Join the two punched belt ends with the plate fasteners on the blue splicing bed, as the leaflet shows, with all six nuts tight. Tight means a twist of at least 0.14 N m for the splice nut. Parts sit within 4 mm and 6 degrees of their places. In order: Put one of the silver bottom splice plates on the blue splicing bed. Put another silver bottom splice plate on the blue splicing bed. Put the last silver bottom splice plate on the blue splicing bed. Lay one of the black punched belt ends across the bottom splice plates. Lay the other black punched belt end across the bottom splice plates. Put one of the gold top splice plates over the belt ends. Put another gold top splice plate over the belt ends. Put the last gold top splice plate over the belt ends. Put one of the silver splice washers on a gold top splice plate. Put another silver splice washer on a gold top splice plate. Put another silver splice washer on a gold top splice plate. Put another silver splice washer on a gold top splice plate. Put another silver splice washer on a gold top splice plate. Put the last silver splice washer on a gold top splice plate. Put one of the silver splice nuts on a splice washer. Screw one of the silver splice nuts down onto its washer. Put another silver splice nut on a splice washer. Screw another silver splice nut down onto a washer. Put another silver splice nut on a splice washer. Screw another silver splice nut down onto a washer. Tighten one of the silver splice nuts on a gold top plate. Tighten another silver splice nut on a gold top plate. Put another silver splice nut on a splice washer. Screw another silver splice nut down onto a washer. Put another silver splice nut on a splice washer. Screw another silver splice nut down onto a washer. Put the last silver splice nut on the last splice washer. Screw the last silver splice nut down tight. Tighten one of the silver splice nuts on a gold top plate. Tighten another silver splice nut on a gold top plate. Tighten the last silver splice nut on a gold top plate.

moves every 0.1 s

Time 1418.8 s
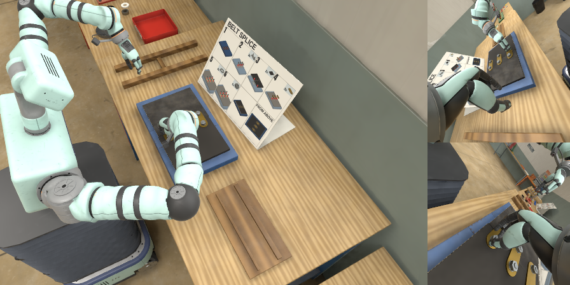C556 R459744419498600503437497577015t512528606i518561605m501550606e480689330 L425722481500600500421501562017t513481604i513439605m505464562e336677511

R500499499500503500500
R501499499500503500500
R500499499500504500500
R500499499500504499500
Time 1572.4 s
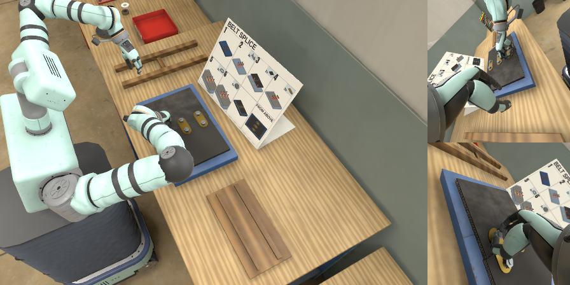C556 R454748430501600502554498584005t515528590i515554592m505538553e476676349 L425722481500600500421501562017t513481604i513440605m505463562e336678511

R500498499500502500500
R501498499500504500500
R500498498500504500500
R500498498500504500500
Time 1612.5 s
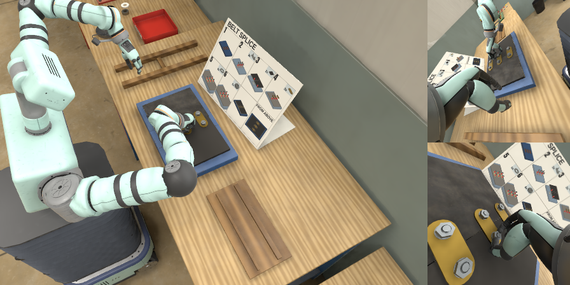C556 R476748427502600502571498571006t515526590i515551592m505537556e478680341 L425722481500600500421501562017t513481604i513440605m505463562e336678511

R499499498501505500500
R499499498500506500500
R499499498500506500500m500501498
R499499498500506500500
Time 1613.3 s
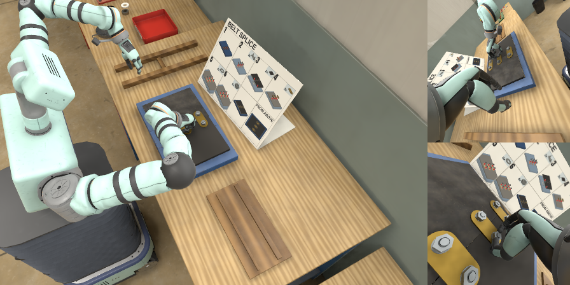C556 R476748427502600501582498558006t514526590i515551592m505538553e477678346 L425722481500600500421501562017t513481604i513440605m505463562e336678511

R499499498500506500500
R499499498500506499500e497495509
R499499498500506499500
hold
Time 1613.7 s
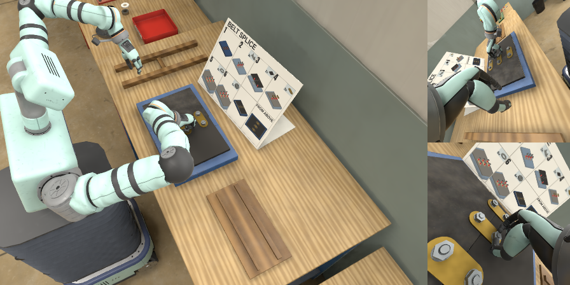C556 R476748427503600501587497550006t514526590i515551592m505538553e476676349 L425722481501600500421501562017t513481604i513440605m505463562e336677511

hold
R499499497500503501500
R499499497500506500500
R499499498500507500500
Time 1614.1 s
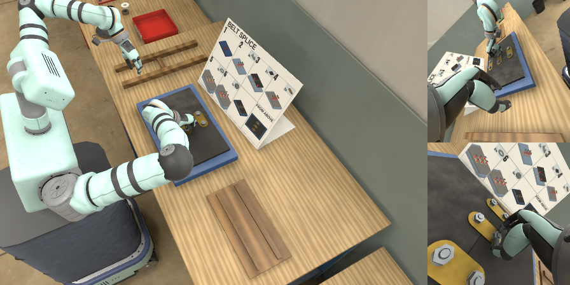C556 R476748427503600501589497545006t514526590i515551592m505538553e476675350 L425722481500600500421501562017t513481604i513440605m505463562e336677511

R499499498500507500500
R499499498501507500500
R499499498500507500500
R499499498500507500500
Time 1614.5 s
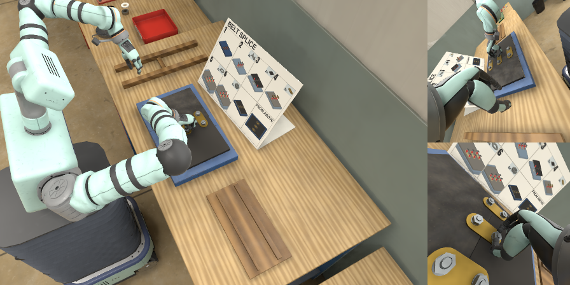C556 R476748427502600501594497535006t513526590i515551592m505538553e475674353 L425722481500600500421501562017t513481604i513440605m505463562e336677511

R499499498500506500500
R499499498500506500500
R499499498500507500500
R499499498500507500500
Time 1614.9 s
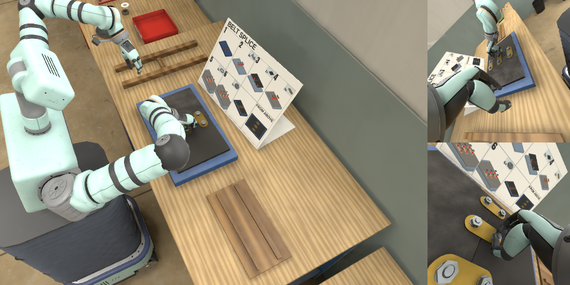C556 R476748427503600500596497527006t513526590i515551592m505538553e473672356 L425722481500600500421501562017t513481604i513440605m505463562e336677511

R499499498500507500500
R499499498500507500500
R499499497500506500500
R499499497500504500500
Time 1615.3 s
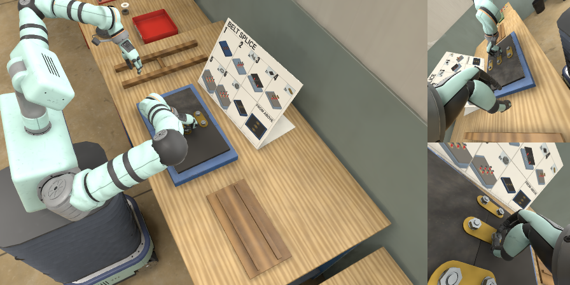C556 R476748427503600500598497518006t513526590i515551592m505538553e472671358 L425722481500600500421501562017t513481604i513440605m505463562e336677511

hold
hold
R499499498501503500500
R499499497501506500500
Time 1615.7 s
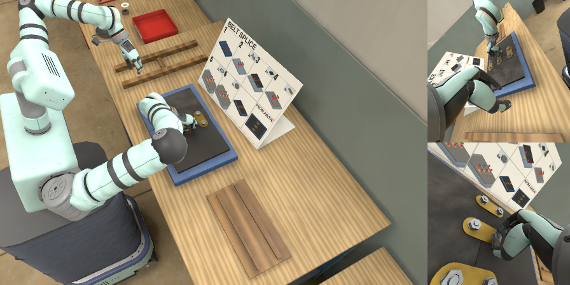C556 R476748427503600501599497514006t513526590i515551592m505538553e472671359 L425722481500600500421501562017t513481604i513440605m505463562e336677511

R499499497500507500500
R499498498500507500500
R499499498500507500500t505516491
R499499498500507500500
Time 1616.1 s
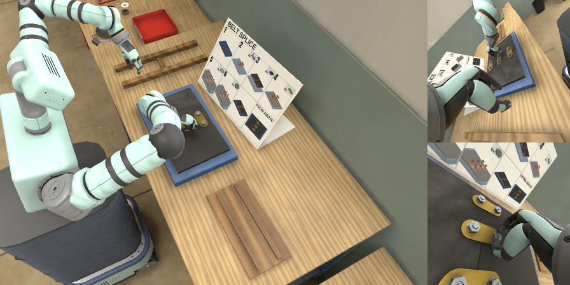C556 R476748427503600500600497504006t513526590i515551592m505538553e470669362 L425722481500600500421501562017t513481604i513440605m505463562e336677511

R499499498500507500500
R498499498500507500500
R498499498500507500500
R498499498500507500500
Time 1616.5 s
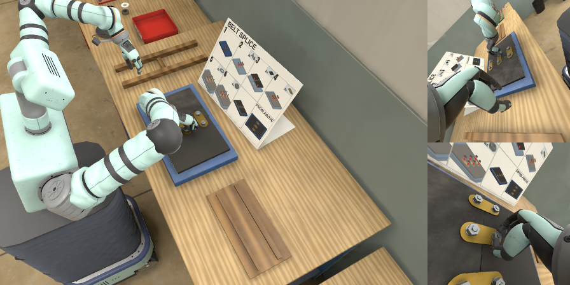C556 R476748427503600500600497494006t513526590i515551592m505538553e468668365 L425722481500600500421501562017t513481604i513440605m505463562e336677511

R498499498500507500500
R499499498500507500500
R499499498500507500500
R499499498500507500500
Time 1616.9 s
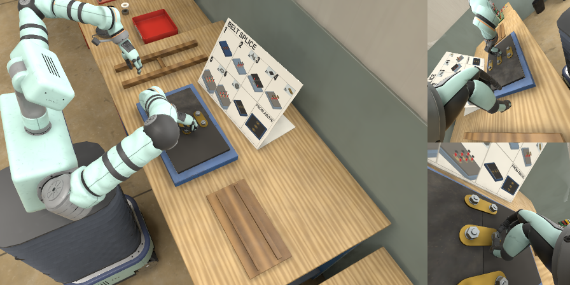C556 R476748427503600499599497484006t513526590i515551592m505538553e467667368 L425722481500600500421501562017t513481604i513440605m505463562e336677511

hold
hold
R499499498501503500500
R499499498501506500500
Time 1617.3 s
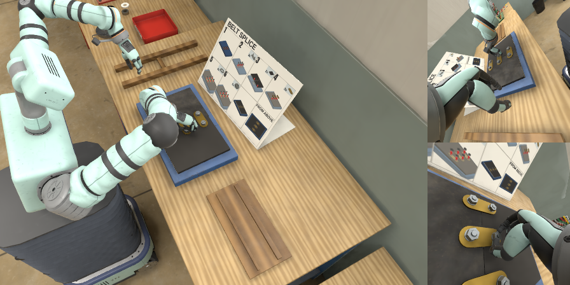C556 R476748427503600500598497480006t513526590i515551592m505538553e466667369 L425722481500600500421501562017t513481604i513440605m505463562e336677511

R499499498500507500500
R498499498500507500500
R499499498500507500500
R499499498500507500500t506517491
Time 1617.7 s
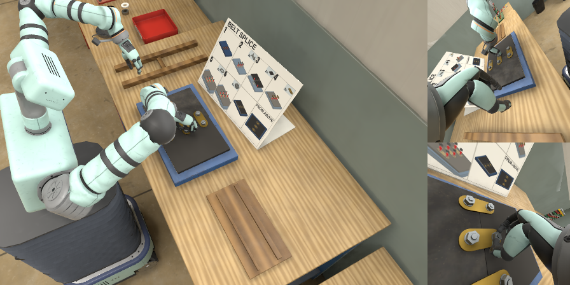C556 R476748427503600499596497471006t513525590i515551592m505538553e464666371 L425722481500600500421501562017t513481604i513440605m505463562e336677511

R499499498500506500500
R499499498500506500500
R499499498500507500500
R499499498500507500500
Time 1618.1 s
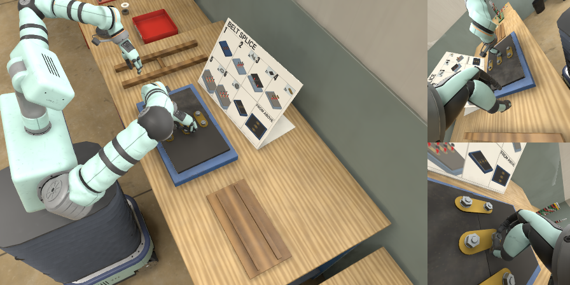C556 R476748427503600499593497464006t513525590i515551592m505538553e463666373 L425722481500600500421501562017t513481604i513440605m505463562e336677511

hold
hold
R499499498501503500500
R499499498501505500500
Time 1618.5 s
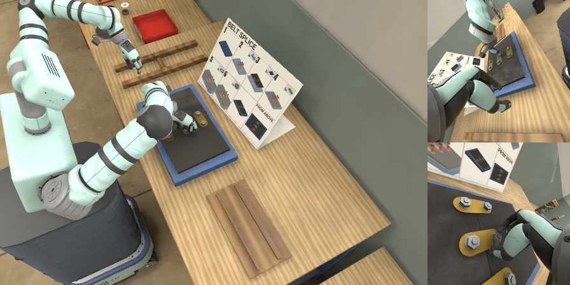C556 R476748427503600499591497459006t512525591i515551592m505538553e462666374 L425722481500600500421501562017t513481604i513440605m505463562e336677511

R499499498500505500500e495499506
R499499498500505500500e493497507
R499499498500505500500e494497506
R499499498500505500500t508517491e494498507
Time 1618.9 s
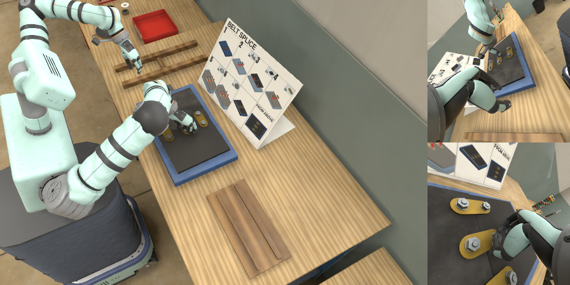C556 R476748427503600499589497454007t512525591i515551592m505538553e460664376 L425722481501600500421501562017t513481604i513440605m505463562e336678511

R499499497500505500500e493498507
R499499497500504500500e494498506
R499499498500503500500
hold
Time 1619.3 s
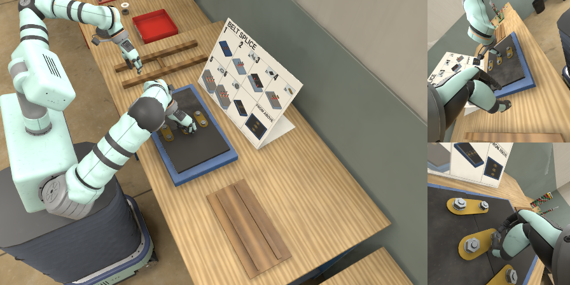C556 R476748427503600499587497450007t515525591i515551592m505538553e457662378 L425722481501600500421501562017t513481604i513440605m505463562e336678511

hold
hold
R499499500500503500500
R499499500500504500500e495499506
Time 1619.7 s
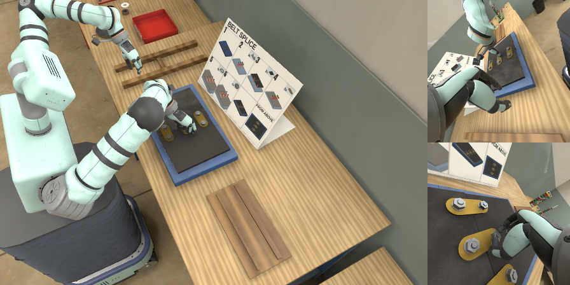C556 R476748427502600498585497448007t514525591i515551592m505538553e457662378 L425722481500600500421501562017t513481604i513440605m505463562e336678511

R499499500500505500500e493498507
R499499500500505500500e493499507
R499499500500505500500e495500506
R500499500500505500500e495501506
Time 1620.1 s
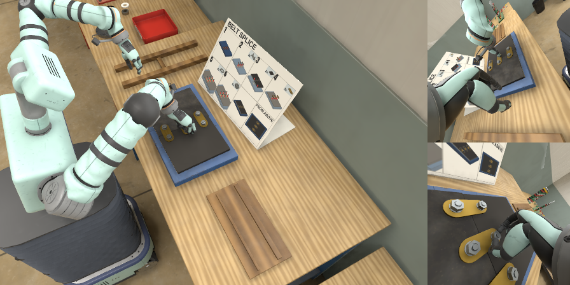C556 R476748427502600498582497443007t514525591i515551592m505538553e454661380 L425722481501600500421501562017t513481604i513440605m505463562e336678511

R500499500500504500500e495501506
R499499500500504500500e495501506
hold
hold
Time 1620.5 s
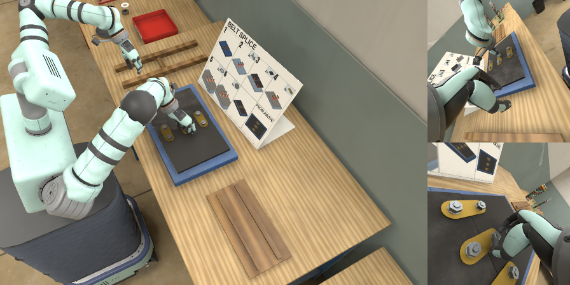C556 R475748427502600498580497440007t514525591i515551592m505538553e452660382 L425722481501600500421501562017t513481604i513440605m505463562e336678511

hold
Rt504509496i502491495
Rt500501500i500499500
Rt500499500i500501500
Rt500498500i500502500
Rt500497500i499502499
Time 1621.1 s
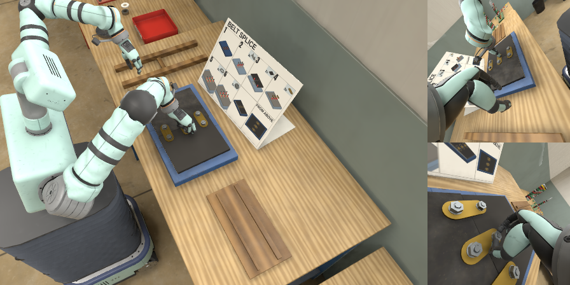C556 R475748427502600498580497440009t513524591i515553593m505538553e452660382 L425722481500600500421501562017t513481604i513440605m505463562e336678511

Rt500496501i499503500
Rt500495500i499507499m500499503
Rt500498499m500499506
R500499499t501500499i500503499m500498506
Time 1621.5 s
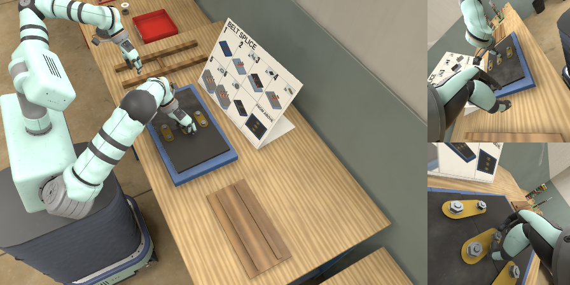C556 R475748427502600498580497439016t513519591i514559592m505537556e452660382 L425722481501600500421501562017t513481604i513440605m505463562e336678511

Rm500500505
Rm500500504
Rm500501503
hold
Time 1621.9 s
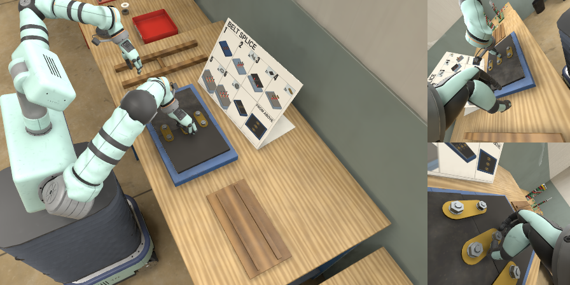C556 R475748427502600498580497439015t514520590i514559591m505536562e452660382 L425722481500600500421501562017t513481604i513440605m505463562e336678511

hold
R499495498501497500500
R499491498501493500500
R500489499500489500500
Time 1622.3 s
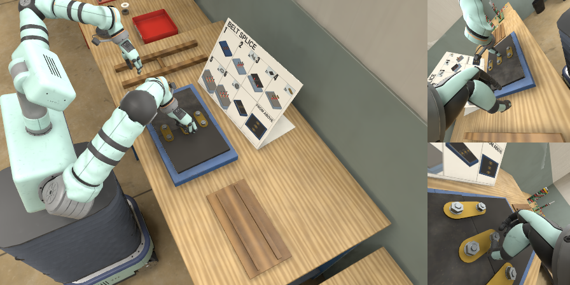C556 R475746427502600499584497446015t514520590i514559591m505537562e452659380 L425722481500600500421501562017t513481604i513440605m505463562e336678511

R502490500500487500500
R504493500500485500500
R505496501500484500500
R507498502500484500500
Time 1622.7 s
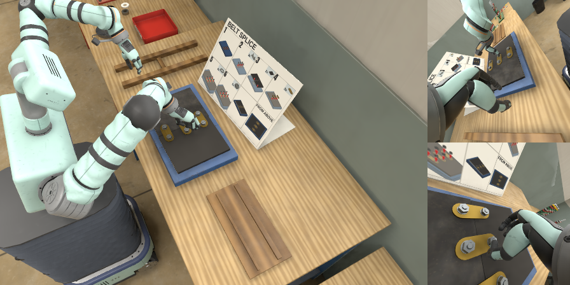C556 R477744428503600499594497466015t514520590i514559591m505537562e455658375 L425722481500600500421501562017t513481604i513440605m505463562e336678511

R507498502500483500500
R506498502500483500500
R506499502501484500500
R506498502501484500500
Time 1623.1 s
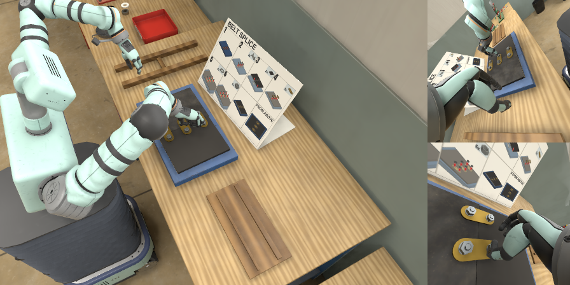C556 R480744430503600499599497489015t514520590i514559591m505537562e460659369 L425722481500600500421501562017t513481604i513440605m505463562e336678511

R507499501500483500500
R507499502500483500500
R507499502501484500500
R507499502501484500500
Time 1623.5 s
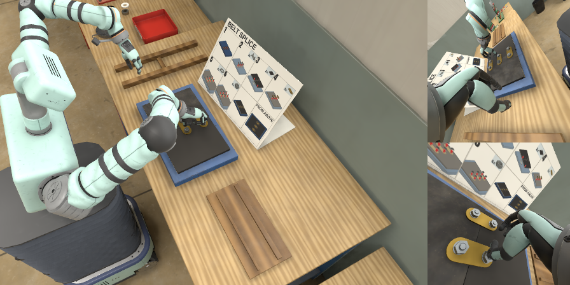C556 R484744431503600500598497517015t514520590i514559591m505537562e466662363 L425722481501600500421501562017t513481604i513440605m505463562e336678511

R507499502500483500500
R507499502500483500500
R506498503501483500500
R506499502501483500500
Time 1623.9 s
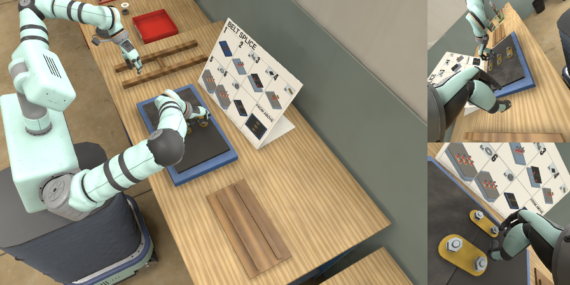C556 R487744433502600501590497543015t514520590i514559591m505537562e471666356 L425722481501600500421501562017t513481604i513440605m505463562e336678511

R507499502501484500500
R507499502501484500500
R506500503501485500500
R505502502500487500500
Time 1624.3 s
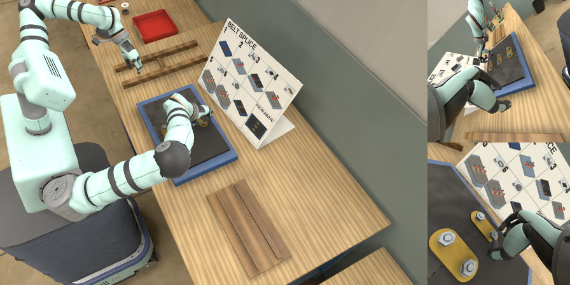C556 R490744435502600502578497563015t514520590i514559591m505537562e474671350 L425722481500600500421501562017t513481604i513440605m505463562e336678511

R503503501500490500500
R502505500501494500500
R500505499
hold
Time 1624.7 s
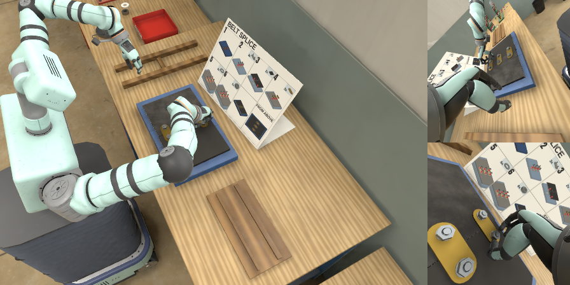C556 R491747435502600502573497569015t514520590i514559591m505537562e476674349 L425722481500600500421501562017t513481604i513440605m505463562e336678511

R499499499500500500500
hold
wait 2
R500499500
R501500501
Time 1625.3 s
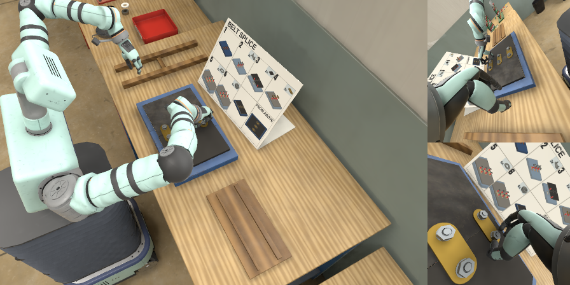C556 R491747435502600502573497569015t514520590i514559591m505537562e476674349 L425722481500600500421501562017t513481604i513440605m505463562e336678511

hold
R500500499
hold
hold
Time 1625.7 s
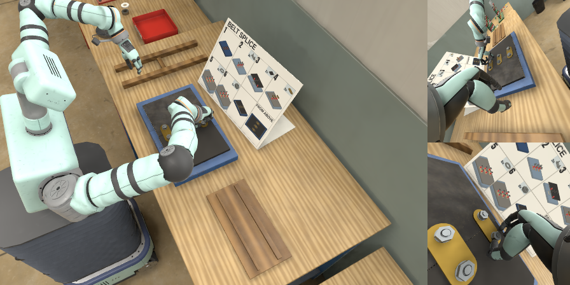C556 R491747436502600502573497569015t514520590i514559591m505537562e476675349 L425722481500600500421501562017t513481604i513440605m505463562e336678511

hold
Rt501505500i501495500
hold
Ri500495500
Ri500495500
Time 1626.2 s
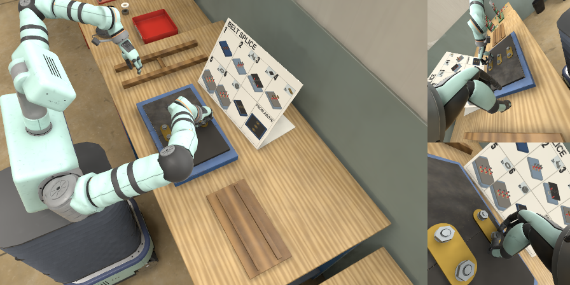C556 R491748436502600502573497569009t515524590i515554591m505537562e476675349 L425722481500600500421501562017t513481604i513440605m505463562e336678511

Ri500495500
Rt499496500i500495500
Rt500501499i501498499
Rt501508496i502492495m500500498
Rt502515493i503487491m500500497
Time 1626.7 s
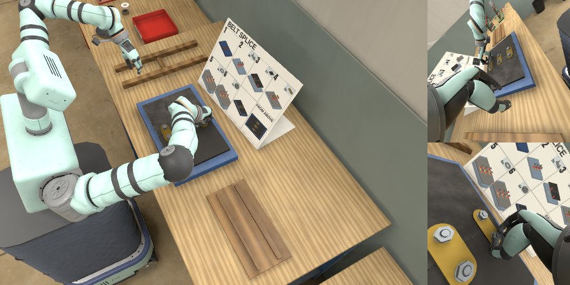C556 R491748436502600502573497569007t515525590i515551591m505537562e476675349 L425722481500600500421501562017t513481604i513440605m505463562e336678511

Rt502515493i503486491
R499498498t502517492i503484490m500500497
hold
Rm500500497
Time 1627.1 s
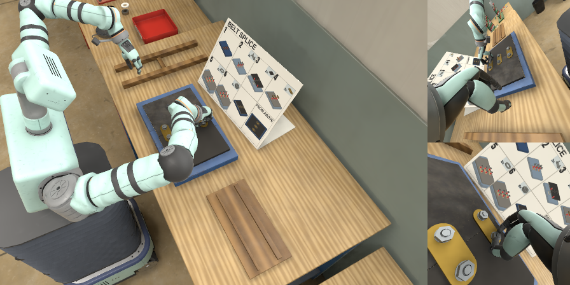C556 R491747436502600502573497569006t515526590i515551592m505537558e476675349 L425722481500600500421501562017t513481604i513440605m505463562e336678511

hold
hold
R499499499500502500500m500500498
R499499499500505500500
R499498498500506500500
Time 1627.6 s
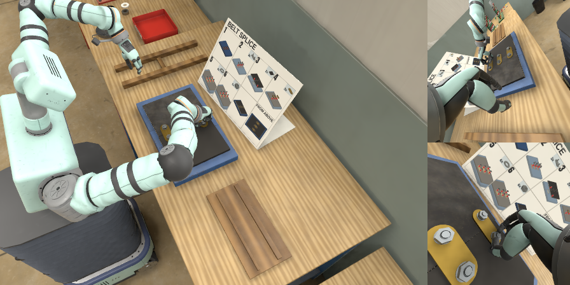C556 R491747436502600502574498567006t514526590i515551592m506537555e476675350 L425722481500600500421501562017t513481604i513440605m505463562e336678511

R499498498500506500500m500500498
R499499498500506500500
R499499498501506500500
R499499498500506500500
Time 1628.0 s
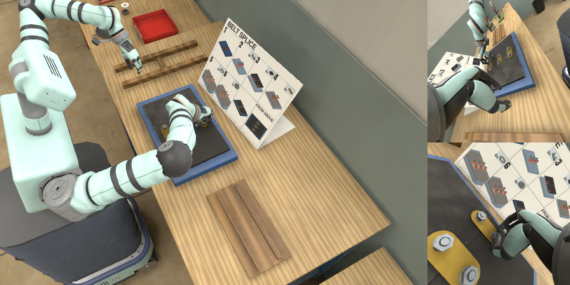C556 R491747436502600502581497559006t514526590i515551592m506537553e475674352 L425722481500600500421501562017t513481604i513440605m505463562e336678511

R499499498500506500500
R499499498500506499500
R499499497500506499500
R499499497500506500500
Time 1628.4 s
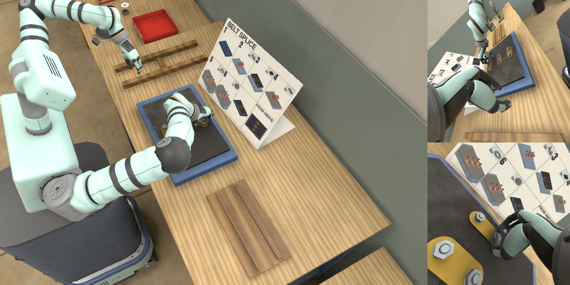C556 R491747436503600501586497551006t514526590i516551592m506537553e474673354 L425722481500600500421501562017t513481604i513440605m505463562e336678511

R499499498500506500500
R499499497500504500500
hold
hold
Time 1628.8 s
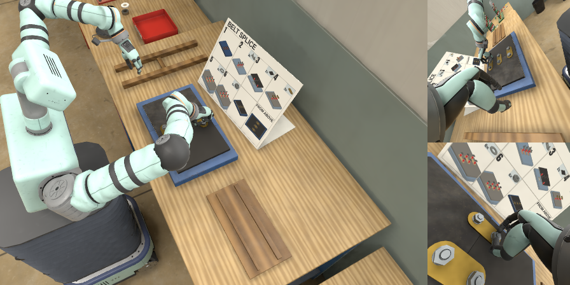C556 R491747436502600501589497546006t514526590i516551592m506537553e473672356 L425722481500600500421501562017t513481604i513440605m505463562e336678511

R499499498500504500500
R499498498500508500500
R499498498500509500500
R498498497501509500500
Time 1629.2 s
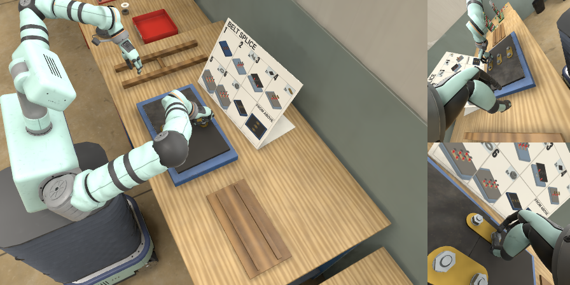C556 R491747436502600501593498538006t514526590i516551592m506537553e472671358 L425722481500600500421501562017t513481604i513440605m505463562e336678511

R498498497501509500500
R498499497500510500500
R498499497500510500500
R498499498500509500500
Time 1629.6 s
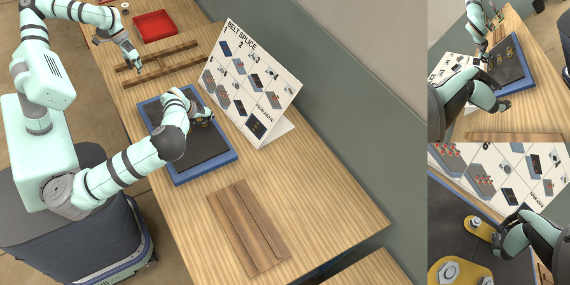C556 R491747436502600501597498526005t513526590i516551592m506537553e471670362 L425722481500600500421501562017t513481604i513440605m505463562e336678511

R499499498500509500500
R499499498500509500500
R498499497500509500500
R498499497500510500500
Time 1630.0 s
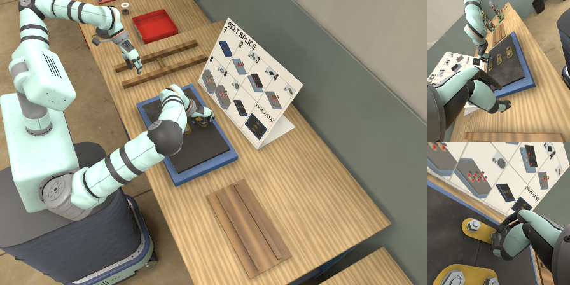C556 R491747436502600501599498511005t513526590i516551592m506537553e469669365 L425722481500600500421501562017t513481604i513440605m505463562e336678511

R498499498500510500500
R498499498500509499500
R498499498500509500500
R499499497500510500500
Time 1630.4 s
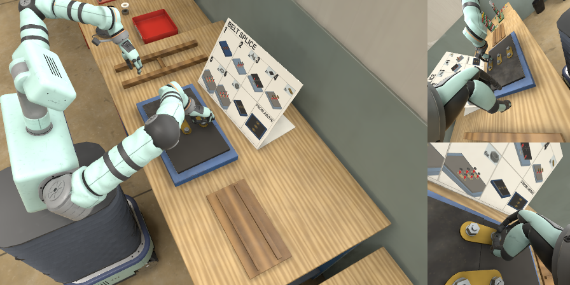C556 R491747436503600500600497499005t513526590i516551592m506537553e467669369 L425722481500600500421501562017t513481604i513440605m505463562e336678511

R499499498500510500500
R498499498500509500500
Rt505516491m500501499
R499499498500502500500
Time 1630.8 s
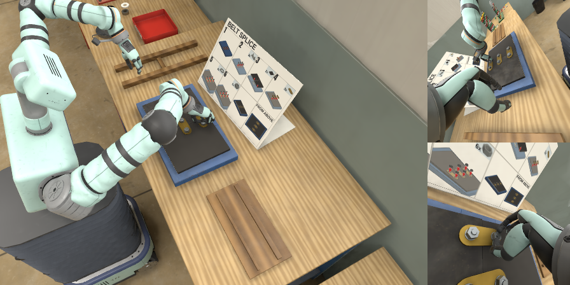C556 R491747436503600500599497486006t513526590i516551592m506537553e465668372 L425722481500600500421501562017t513481604i513440605m505463562e336678511

hold
hold
R498499498500503500500
R498499498500506500500
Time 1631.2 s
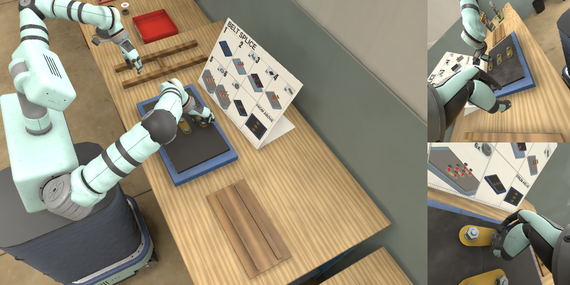C556 R491747436503600499599497484006t513526590i516551592m506538552e464668373 L425722481500600500421501562017t513481604i513440605m505463562e336678511

R498499498500506500500
R498499498500506500500
R499499498501507500500
R498499498501507500500
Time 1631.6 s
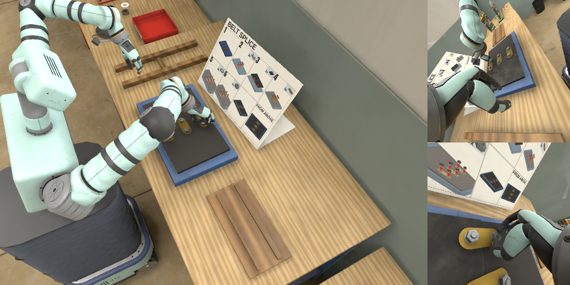C556 R491747436503600500597497475006t512526590i516551592m506538552e463668375 L425722481500600500421501562017t513481604i513440605m505463562e336678511

R498499498500506500500
R498499498500506500500
R498499498500507500500t507516491i503484490
R498498498500507500500
